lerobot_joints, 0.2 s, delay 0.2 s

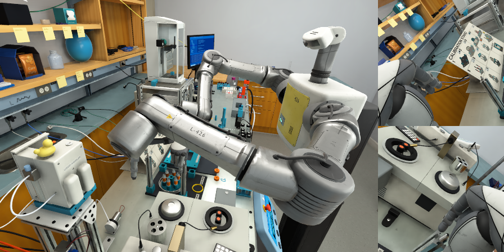R joints 102 27 -103 101 84 -24 24, 578 168 198, -1 1 -100, 22 98 1, 23, tips 14 23 134, 16 78 135, 7 47 78, -11 43 71. L joints 69 73 -50 84 121 -59 -38, 726 335 351, 13 -23 -96, -50 83 -26, 104, tips 9 10 133, 25 -112 135, 6 -113 135, -11 -113 131. Torso joints 855. Base. Camera 528 829 731, 4 -89 -46, -100 -6 3
{"right_j1.pos": 101.8, "right_j2.pos": 26.9, "right_j3.pos": -102.5, "right_j4.pos": 101.1, "right_j5.pos": 83.7, "right_j6.pos": -24.1, "right_j7.pos": 24.1, "right_grip.pos": 22, "right_thumb_x.pos": 14.1, "right_thumb_y.pos": 23.4, "right_thumb_z.pos": 134.2, "right_index_x.pos": 16.1, "right_index_y.pos": 77.5, "right_index_z.pos": 135.1, "right_middle_x.pos": 6.6, "right_middle_y.pos": 47.0, "right_middle_z.pos": 78.4, "right_ring_x.pos": -10.6, "right_ring_y.pos": 43.2, "right_ring_z.pos": 71.3, "left_j1.pos": 68.7, "left_j2.pos": 72.7, "left_j3.pos": -50.3, "left_j4.pos": 83.8, "left_j5.pos": 121.4, "left_j6.pos": -59.3, "left_j7.pos": -38.1, "left_grip.pos": 100, "left_thumb_x.pos": 8.8, "left_thumb_y.pos": 10.0, "left_thumb_z.pos": 133.1, "left_index_x.pos": 24.9, "left_index_y.pos": -112.4, "left_index_z.pos": 134.9, "left_middle_x.pos": 6.5, "left_middle_y.pos": -112.7, "left_middle_z.pos": 135.3, "left_ring_x.pos": -11.4, "left_ring_y.pos": -113.2, "left_ring_z.pos": 131.3, "t1.pos": 854.8, "forward.pos": 0.0, "left.pos": 0.0, "turn_left.pos": 0.0}

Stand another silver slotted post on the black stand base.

{"right_j1.pos": 105.2, "right_j2.pos": 32.1, "right_j3.pos": -98.4, "right_j4.pos": 104.2, "right_j5.pos": 92.5, "right_j6.pos": -28.2, "right_j7.pos": 18.0, "right_grip.pos": 22, "right_thumb_x.pos": 13.8, "right_thumb_y.pos": 23.6, "right_thumb_z.pos": 134.2, "right_index_x.pos": 15.9, "right_index_y.pos": 77.5, "right_index_z.pos": 135.0, "right_middle_x.pos": 6.5, "right_middle_y.pos": 47.4, "right_middle_z.pos": 79.8, "right_ring_x.pos": -10.7, "right_ring_y.pos": 43.2, "right_ring_z.pos": 71.5, "left_j1.pos": 68.7, "left_j2.pos": 72.7, "left_j3.pos": -50.3, "left_j4.pos": 84.0, "left_j5.pos": 121.3, "left_j6.pos": -59.2, "left_j7.pos": -38.0, "left_grip.pos": 100, "left_thumb_x.pos": 8.8, "left_thumb_y.pos": 9.9, "left_thumb_z.pos": 133.1, "left_index_x.pos": 24.9, "left_index_y.pos": -112.5, "left_index_z.pos": 134.8, "left_middle_x.pos": 6.4, "left_middle_y.pos": -112.6, "left_middle_z.pos": 135.3, "left_ring_x.pos": -11.4, "left_ring_y.pos": -113.3, "left_ring_z.pos": 131.3, "t1.pos": 854.8, "forward.pos": -0.1, "left.pos": 0.0, "turn_left.pos": 0.0}
